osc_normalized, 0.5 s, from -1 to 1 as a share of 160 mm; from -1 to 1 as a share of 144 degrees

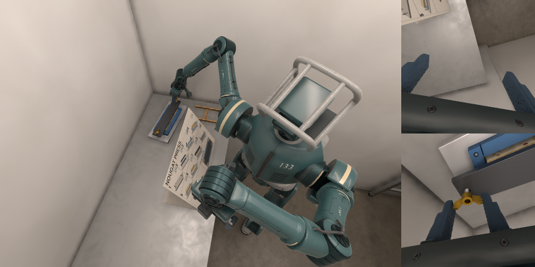R -28 -685 99, 6 -28 -96, 98 20 0, 41. L 415 -28 455, 0 0 -100, 0 100 0, 110. Base. Camera 549 47 1073, -41 -37 -83, -67 74 0

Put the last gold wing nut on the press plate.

[0.006, -0.014, -0.021, 0.003, 0.000, 0.002, 0.39, 0.000, 0.000, 0.000, 0.000, 0.000, 0.000, -1.00, 0.000, 0.000, 0.000]
